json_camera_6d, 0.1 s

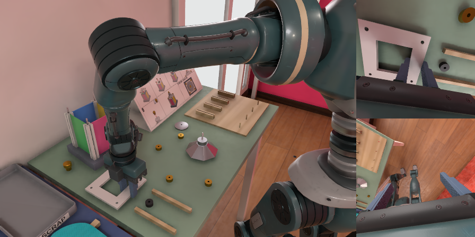R 580 -314 885, 0 83 55, 99 -8 12, 110. L -141 203 780, 0 83 55, 84 30 -45, 27. Base. Camera 614, 0 -83 -55
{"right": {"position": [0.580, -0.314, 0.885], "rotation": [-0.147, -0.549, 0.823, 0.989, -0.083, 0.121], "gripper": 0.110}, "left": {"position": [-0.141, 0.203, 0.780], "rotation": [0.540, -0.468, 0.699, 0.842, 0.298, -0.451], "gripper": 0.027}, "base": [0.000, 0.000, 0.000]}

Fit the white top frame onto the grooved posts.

{"right": {"position": [0.580, -0.313, 0.885], "rotation": [-0.147, -0.549, 0.823, 0.989, -0.083, 0.121], "gripper": 0.110}, "left": {"position": [-0.141, 0.199, 0.776], "rotation": [0.541, -0.469, 0.698, 0.841, 0.299, -0.450], "gripper": 0.010}, "base": [0.000, 0.000, 0.000]}
